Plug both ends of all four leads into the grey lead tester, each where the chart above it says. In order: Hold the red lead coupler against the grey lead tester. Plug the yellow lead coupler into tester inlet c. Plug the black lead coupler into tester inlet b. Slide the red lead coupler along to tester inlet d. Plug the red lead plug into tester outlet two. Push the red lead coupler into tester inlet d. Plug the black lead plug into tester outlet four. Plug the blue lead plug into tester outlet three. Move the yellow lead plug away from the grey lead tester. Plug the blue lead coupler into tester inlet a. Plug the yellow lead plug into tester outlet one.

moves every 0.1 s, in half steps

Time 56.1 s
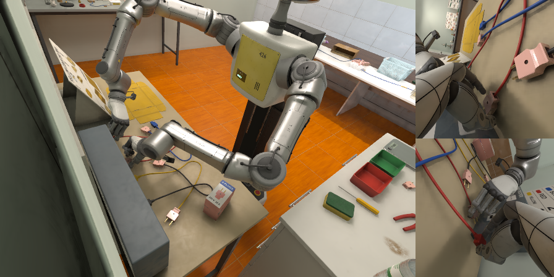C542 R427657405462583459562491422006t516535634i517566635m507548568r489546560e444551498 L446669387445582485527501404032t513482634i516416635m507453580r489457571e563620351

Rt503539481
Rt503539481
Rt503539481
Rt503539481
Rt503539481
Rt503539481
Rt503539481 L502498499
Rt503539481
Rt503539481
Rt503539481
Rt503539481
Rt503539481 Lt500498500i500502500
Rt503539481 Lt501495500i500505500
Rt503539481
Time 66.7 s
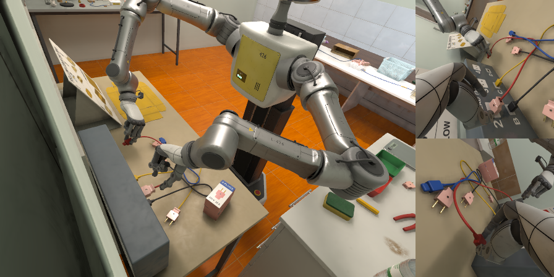C542 R445656402473586457575491434006t516534634i517565635m507548568r489546560e448545491 L488626339461588474557501418021t515474633i516422635m507452571r489454563e606589331

R529498448500500500500t504540481 L598458500512502484500i500494500m500501508r500501506
R517502455500514500500t504540481 L600470504512502482500i500498500m500500505r500502505
R507502462498520501500t504540481 L594478504511500484500i500501500r500502504
R502504466498524501500t504540481 L585482504511500484500m500499502
R500502476498520501500t504540481 L567486503510500487500m500500501
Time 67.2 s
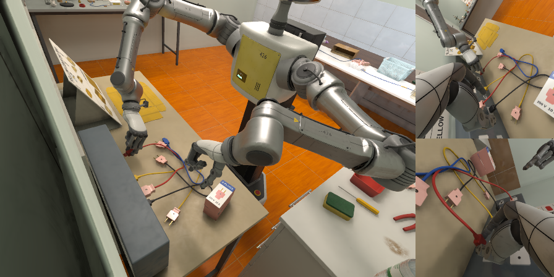C542 R449657389468586461567491426006t516534634i517565635m507548568r489546560e451548481 L514619339474595482557501418029t513481634i516417636m507453579r489456571e625577333

R500502485498514501500t504540481 L547488503507500490500r500500501e525478507
R498500495500508500500t504540481 L524492505e508484503
Rt504540481 L509496505
R501498502t504540481
Rt504540481
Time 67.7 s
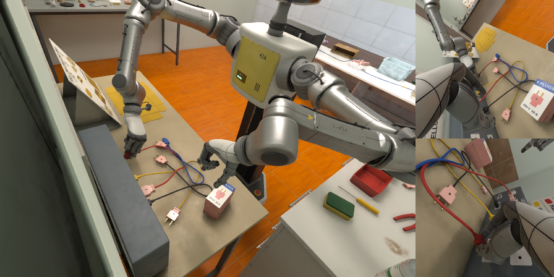C542 R448657386465586463562491422006t516534634i517565635m507548567r489546560e452549480 L521618339477596485557501418029t513481634i516418636m507453580r489456571e629573334

Rt504540481
R502498504498502501500t504540481
R498498501499504503500t504540481
R493498499501504502500t504540481
R490498498502506504500t504540481
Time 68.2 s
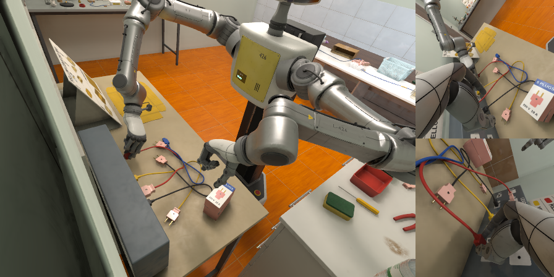C542 R447657386464586464561492421006t516534634i517565635m507548567r489546560e452549480 L521618339478596485557501418029t513481634i516418636m507453580r489456571e629573334

R492500497502506504500t504540481 L501498502
R494498496502504504500t504540481
R492498497t504540481
R492498497498502501500t504540481
R492498497t504540481
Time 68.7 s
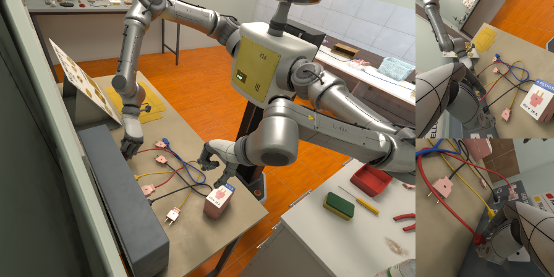C542 R445657384461585466558494419006t516534634i517565635m507548567r489546560e453549478 L521618339478596485557501418029t513481634i516418636m507453580r489456571e629573334

R492498497t504540481
R492498497t504540481
Rt504540481
R494500501t504540481
Rt504540481
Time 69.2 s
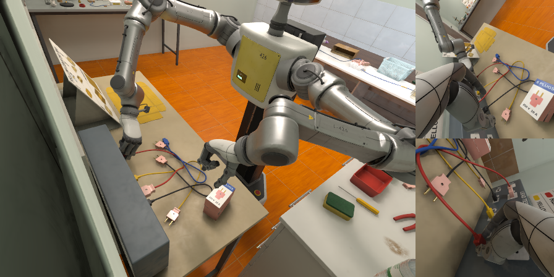C542 R444657383461585465558494419006t516535634i517565635m507548568r489546560e453549477 L521618339478596485557501418029t513481634i516418636m507453580r489456571e629573334

Rt504540481
Rt504540481
Rt504540481
R494500501t504540481
R493500499t504540481
R490500498t504540481
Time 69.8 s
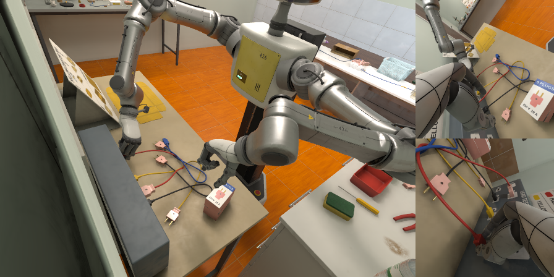C542 R444657383461585465558494419006t516535634i517565635m507548568r489546560e454550477 L521618339478596485557501418029t513481634i516418636m507453580r489456571e629573334

R488502497t504540481
R487504495t504540481
R484504494t504540481
R482504493t504540481
R479504492t506542479i508459477
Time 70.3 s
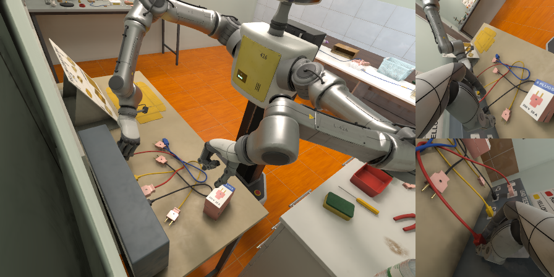C542 R442657382461585465558494419006t516535634i518566635m507548568r489546560e454550475 L521618339478596485557501418029t513481634i516418636m507453580r489456571e629573334

R488504497t506541479
R492504501t505541479i508459477
R495502502t505541479
R500500504t505541479
R502498505t505541480
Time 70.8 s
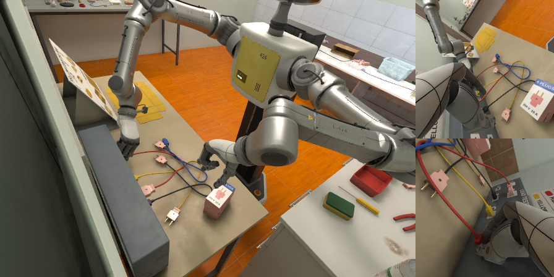C542 R442657382460585465558494419006t516535634i517566635m507548567r489546560e454550476 L521618339478596485557501418029t513481634i516418636m507453580r489456571e629573334

Rt505541480
Rt505541480
Rt505541479
Rt505540479
Rt503530488i505469486
Rt501509497i502490497
Rt500499500i499500500
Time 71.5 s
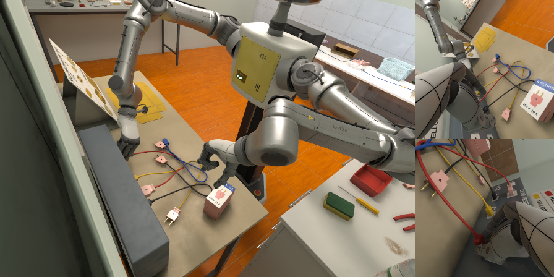C542 R442657382460585465558494419006t516535634i518567635m507548567r489546560e454549476 L521618339478596485557501418029t513481634i516418636m507453580r489456571e629573334

Ri499501500
hold
Rt500500499i500500499
Rt500497499i500502499
Rt499492500i500506500m500500502r500499504
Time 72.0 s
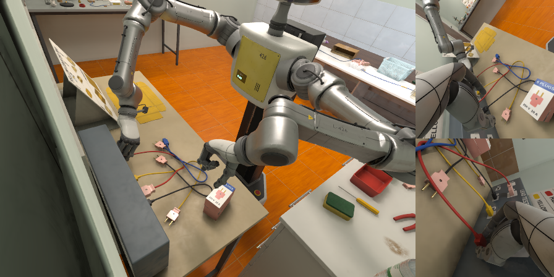C542 R442657383460585466558494419010t516533633i517570635m507548567r489546560e454550476 L521618339478596485557501418029t513481634i516418636m507453580r489456571e629573334

Rt498490501i499511500m500498507r500497507
Rt498489501i499512500m500499509r500498508
Rt499491500i500510500m500499508r500499506
Ri500504500m500500506r500500504
hold
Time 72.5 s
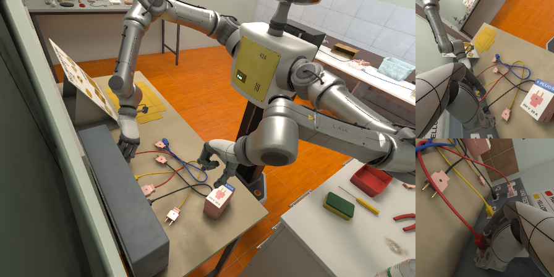C542 R442657383460585466558494419031t513518634i516584635m507547579r489544570e454549476 L521618339478596485557501418029t513481634i516418636m507453580r489456571e629573334

Rr500500502
R502492504
R508478508
R516464511500504500500
R525458511502516499500
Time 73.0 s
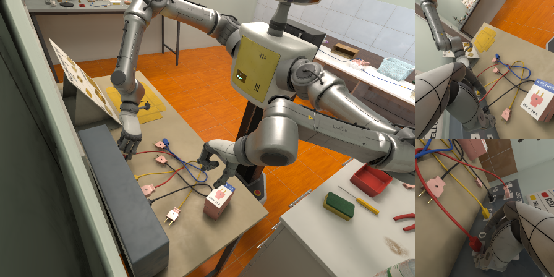C542 R445652384459585467556494417031t513518634i516584635m507547580r489544571e454546478 L521618339478596485557501418029t513481634i516418636m507453580r489456571e629573334

R534462511502526499500
R535480511503534501500
R535496509503536501500e477534517
R534504507502536499500e479544507
R534504507502536499500
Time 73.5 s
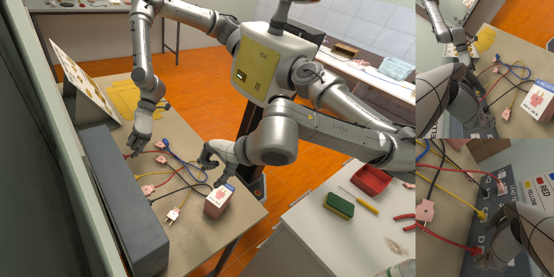C542 R453649386452586484526496403031t513518634i516584635m507547580r489544571e451548482 L521618339478596485557501418029t513481634i516418636m507453580r489456571e629573334

R534502507502538499500
R536500506501538502500
R536502506501536502500
R533500505502536499500
R533500505502536499500
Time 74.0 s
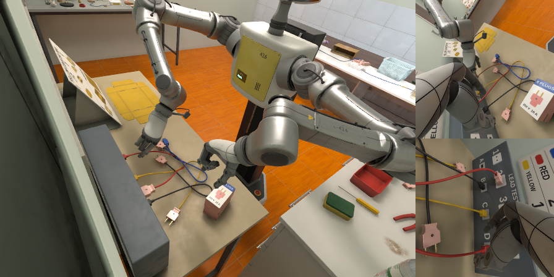C542 R462650388450587502491498400031t513518634i516584635m507547580r489544571e453553475 L521618339478596485557501418029t513481634i516418636m507453580r489456571e629573334

R534502507502538499500
R534502507502538499500
R533504505503536501500
R536506506503536501500
R538508507502536499500
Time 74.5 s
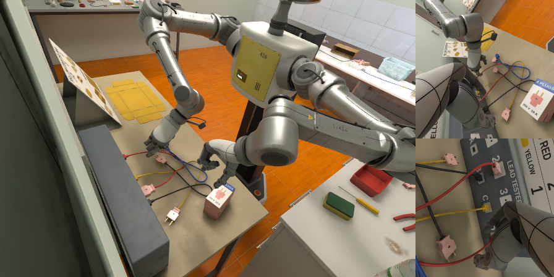C542 R471651390455587521457499410031t513518634i516584635m507547580r489544571e461556463 L521618339478596485557501418029t513481634i516418636m507453580r489456571e629573334

R538510507502534499500
R534510507502530499500
R527508506500522500500
R518506505500514500500
R508502503
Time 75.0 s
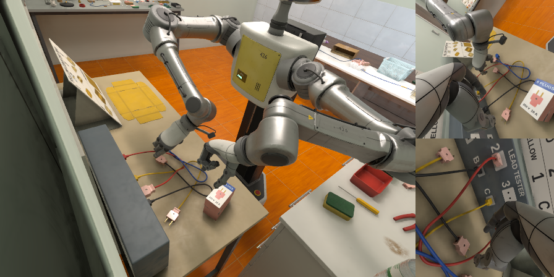C542 R478654392461587530439500421031t513518634i516584635m507547580r489544571e467561454 L521618339478596485557501418029t513481634i516418636m507453580r489456571e629573334

hold
R501498502500500500500
hold
R500500504
R496512506
R493526510499502498500
R492540512498502496500
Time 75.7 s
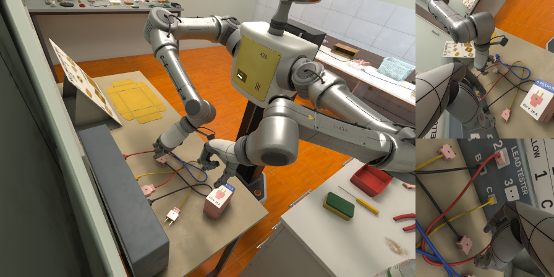C542 R478657392462587531438501421031t513518634i516584635m507547580r489544571e467563454 L521618339478596485557501418029t513481634i516418636m507453580r489456571e629573334

R491546510
R495542509
R498532505
R502526505
R502520504
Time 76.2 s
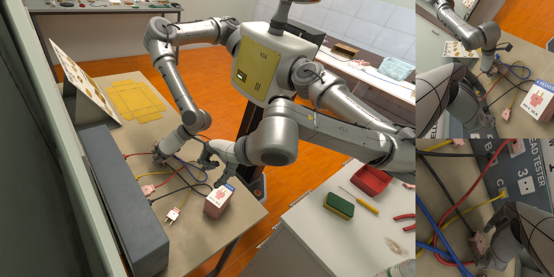C542 R477668394463588531438501422031t513518633i516584635m507547580r489544571e467570453 L521618339478596485557501418029t513481634i516418636m507453580r489456571e629573334

R502510504t500499501
hold
R502500504
hold
Rt500501500i500498500
Rt500504500i500495500
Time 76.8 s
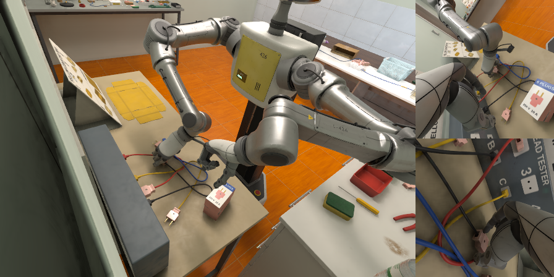C542 R477669394463588530438501422028t514521634i516583635m507547580r489544571e467571453 L521618339478596485557501418029t513481634i516418636m507453580r489456571e629573334

hold
Rt500504500i500495500
Rt501504500i500496500
Rt501504500i500496500
Rt501505500i500496500
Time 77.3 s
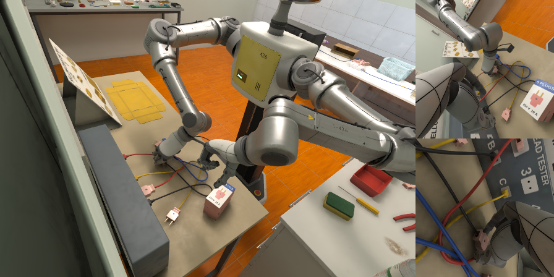C542 R477669394463588531438501422022t514524634i516577635m507547580r489544571e467571453 L521618339478596485557501418029t513481634i516418636m507453580r489456571e629573334

Rt501505500i500495500
Rt501506500i500501500
Rt501507500i500501500
Rt501507500
Rt501508499
Rt502509499
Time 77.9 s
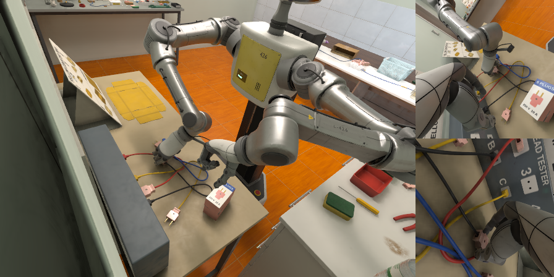C542 R477669394463588531438502422018t515527635i516577636m507547580r489544571e467571453 L521618339478596485557501418029t513481634i516418636m507453580r489456571e629573334

Rt501506499i500498500
Rt502517495i502486497m500500499r500500498
Rt504532488i504471490m500500497r500500497
Rt506545478i507459481m500500496r500500497
Rt506545478i507459480r500500497
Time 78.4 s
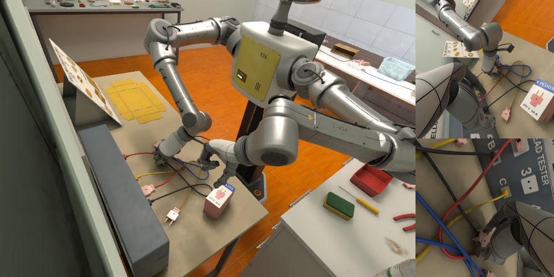C542 R477669394463588531438502422013t515531634i516574635m507547577r489544569e467571453 L521618339478596485557501418029t513481634i516418636m507453580r489456571e629573334

Rt506544479i507459481m500500497r500500497
Rt506544479m500500497r500500497
R498498501t506544478m500500497r500501497
R502486499t506544478i507458480m500500497r500501497
R503472497498498501500t506544478m500500497r500501497
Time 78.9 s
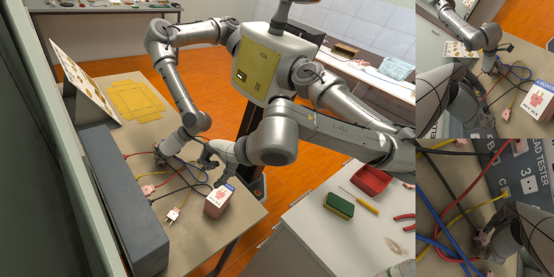C542 R477668394463588531438501422012t516533634i517575635m507547572r489545564e467570453 L521618339478596485557501418029t513481634i516418636m507453580r489456571e629573334

R505454496498492501500t506544478m500500497r500501497
R503442497500484500500t506543479m500501497
R499442498501474502500t506543479r500501498
R496448500502468504500t506543479r500501499
R492450501502464504500t506543479m500501499
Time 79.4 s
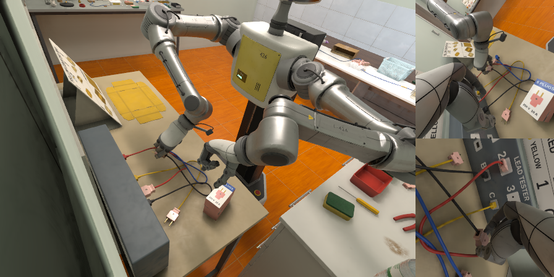C542 R477655392457587523453500411012t516533634i516575635m507548568r489546560e465558457 L521618339478596485557501418029t513481634i516418636m507453580r489456571e629573334

R489454505501462502500t506543479
R485462505501464502500t506543479
R478468505501464502500t506543479
R475476507501464502500t506543479
R471480509499462503500t506543479
